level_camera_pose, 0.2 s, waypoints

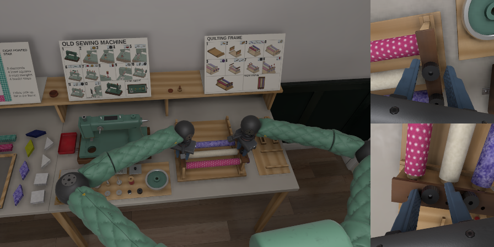R 330 1249 823, 0 100 1, -50 -1 86, 36. L 35 1250 784, -1 100 0, -96 -1 26, 36. Base. Camera 1391, 3 78 62, 100 -4 0
R583812456500600501450499586036 L509812446499600500404499526036 B500500500

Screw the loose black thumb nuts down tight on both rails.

R583812456500600501450499586015
